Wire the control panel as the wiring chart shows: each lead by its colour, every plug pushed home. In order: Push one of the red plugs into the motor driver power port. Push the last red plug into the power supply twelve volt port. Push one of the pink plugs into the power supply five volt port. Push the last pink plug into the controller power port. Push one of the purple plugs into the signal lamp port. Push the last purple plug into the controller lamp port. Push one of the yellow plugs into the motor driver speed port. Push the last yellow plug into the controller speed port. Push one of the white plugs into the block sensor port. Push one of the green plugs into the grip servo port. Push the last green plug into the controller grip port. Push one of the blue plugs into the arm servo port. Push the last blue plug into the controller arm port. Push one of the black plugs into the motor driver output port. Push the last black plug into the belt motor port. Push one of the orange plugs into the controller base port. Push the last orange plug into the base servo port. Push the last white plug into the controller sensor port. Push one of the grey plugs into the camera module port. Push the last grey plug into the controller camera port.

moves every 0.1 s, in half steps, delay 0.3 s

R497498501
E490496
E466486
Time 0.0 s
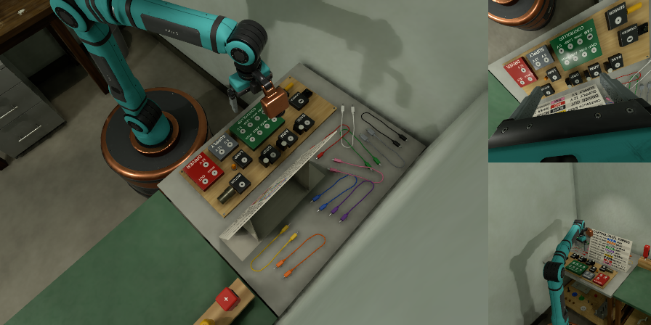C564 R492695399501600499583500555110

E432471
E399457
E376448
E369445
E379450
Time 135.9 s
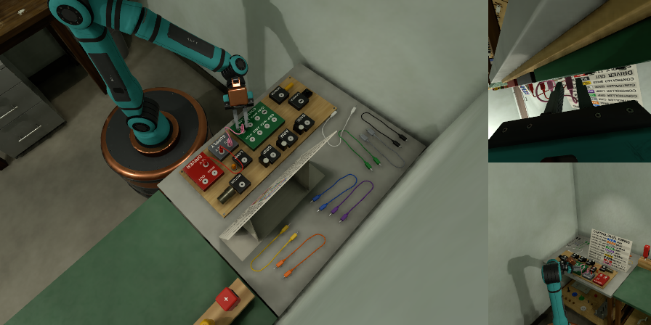C564 R481745405512536407599500513024

hold
hold
hold
hold
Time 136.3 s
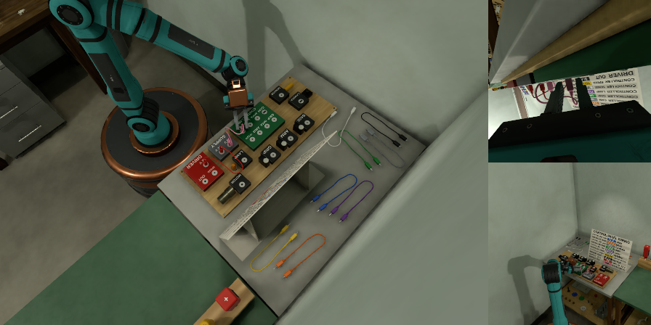C564 R481746404512536407599500513023

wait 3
R498500500
R498502500
R498504502
R498506502
hold
hold
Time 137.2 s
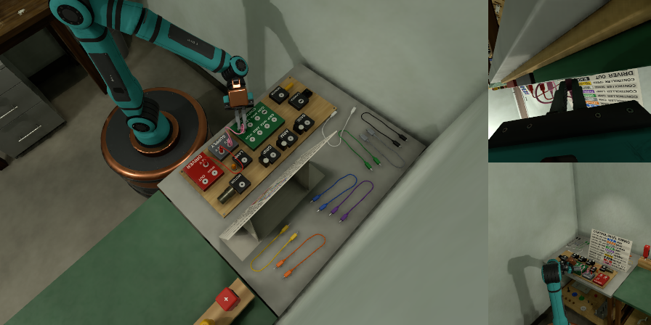C564 R481746404512535407599500513011

R498506500
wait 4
R498502500
R498500500504500500514
R498498500504500500513
R498498500502500498500
R498496502
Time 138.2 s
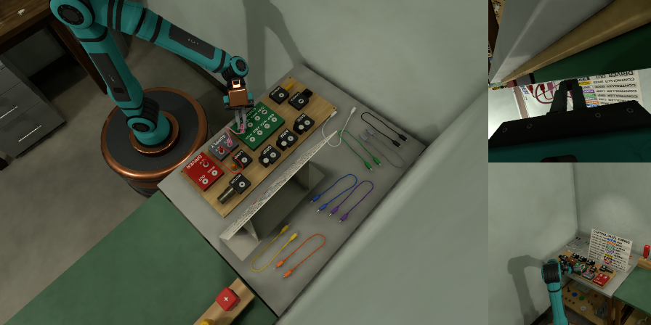C564 R481746404512535407599500512011

hold
R498496502500500500500
hold
hold
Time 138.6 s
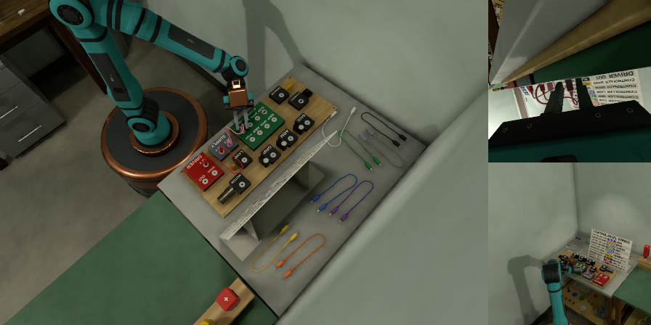C564 R481746404512536407599500512024

R498494504
R495490505
R495482511
R494476515
R496470520
R495470522
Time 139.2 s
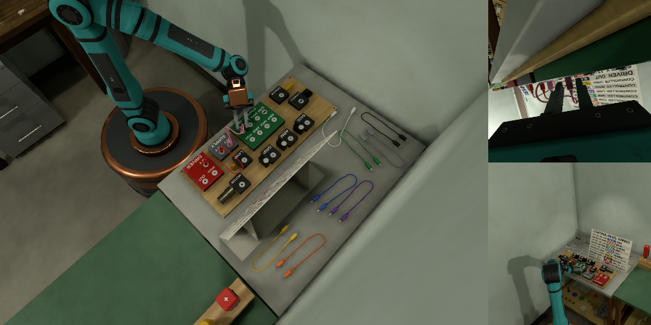C564 R481745405512536407599500512024

R495470522
R496472520
R496478516
R497484512
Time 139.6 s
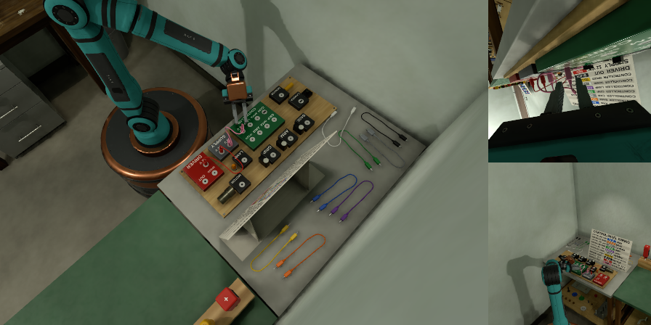C564 R481740409512536407599500512024

hold
R498494502
hold
hold
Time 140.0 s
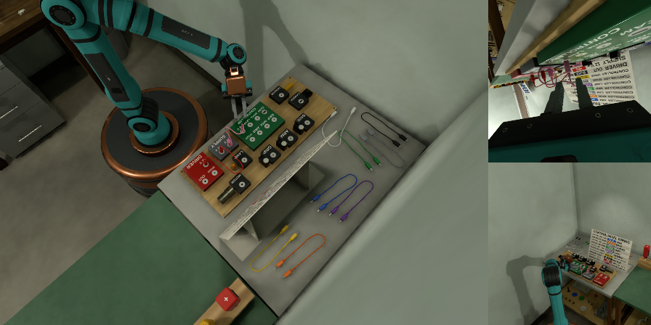C564 R480737411512536407599500512024

R502492502
R506484503
R511470505500502500500
R517458506500504500503
R527446507502508498500
R537440508502510498495
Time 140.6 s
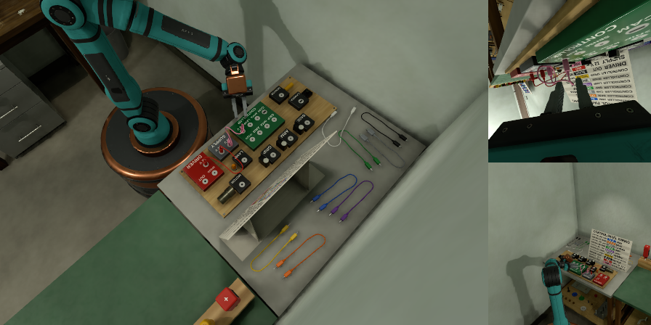C564 R481736412512536407599500512024

R548442505504514498500
R556450501504516498500
R569464492506518498500
R578472487506518498500
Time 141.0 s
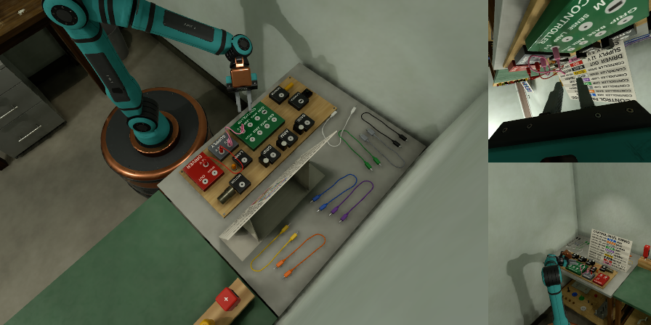C564 R486727413508537407600499508023

R586482482506518498500
R590486482506518498500
R591488481506518498503
R593488480506518497500
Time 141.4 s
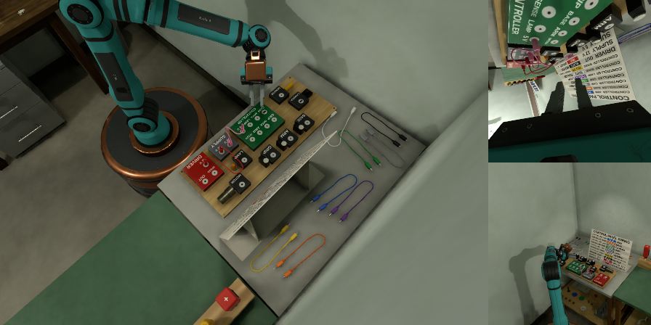C564 R498720412498540409600498498022

R592488479506518497496
R590490479508518497500
R587492474508518499500
R585496468508516498500
